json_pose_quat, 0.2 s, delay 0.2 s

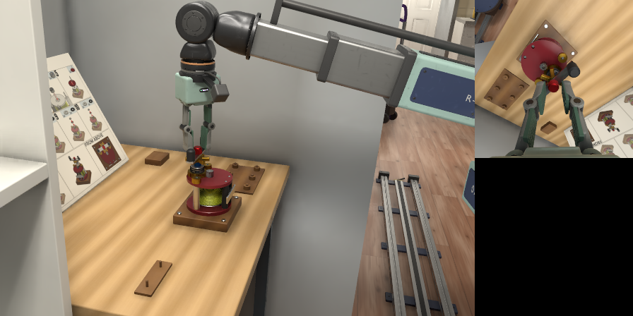R 712 -16 154, 0 0 -100, 80 60 0, 25. Base. Camera 557 847 466, 8 -93 -36, -99 -10 4
{"arm": {"position": [0.712, -0.016, 0.154], "rotation": [0.001, -0.446, -0.895, 0.001], "gripper": 0.025}, "base": [0.000, 0.000, 0.000]}

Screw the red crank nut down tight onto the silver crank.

{"arm": {"rotation": [0.001, -0.257, -0.966, 0.001], "gripper": 0.011}}
